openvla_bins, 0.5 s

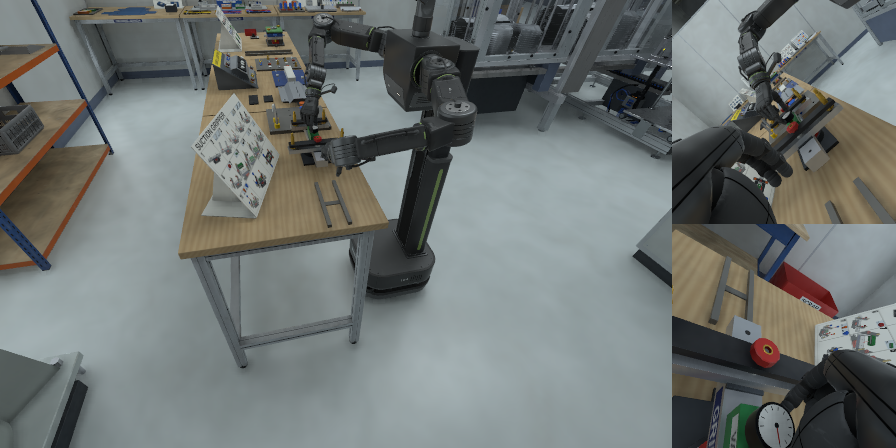R -93 -396 1292, 1 74 67, -29 64 -71, 19, tips 12 18 105, 12 61 105, 5 38 57, -8 35 52, -18 34 48. L -1 -184 981, -9 47 88, 22 87 -44, 52, tips 13 -7 105, 20 -71 106, 6 -72 105, -9 -34 55, -18 -33 50. Base. Camera 1595, 2 -74 -67

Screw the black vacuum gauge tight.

128 128 128 128 128 128 71 115 123 129 139 132 129 128 128 128 128 128 128 128 128 128 128 128 128 128 128 128 165 128 128 128 128 128 128 128 128 128 128 128 128 128 128 128 128 128 128
